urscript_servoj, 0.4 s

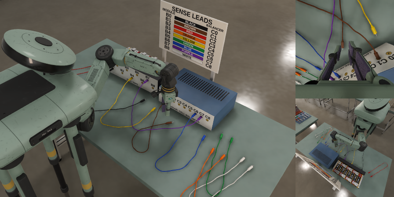R joints -30 108 79 111 -112 -94 -48, 606 -212 91, -1 0 -100, 59 81 0, 22. Torso joints 564. Base. Camera -273 -847 1138, 56 49 -67, 66 -75 0
servoj([-0.5239, 1.8897, 1.3716, 1.9458, -1.9481, -1.6355, -0.8318])
rq_move(208)
set_torso([0.564])
set_base([0.000, 0.000, 0.0000])

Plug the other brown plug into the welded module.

servoj([-0.5035, 1.8596, 1.4063, 1.9711, -1.9033, -1.6022, -0.8477])
set_base([0.000, 0.000, -0.0002])
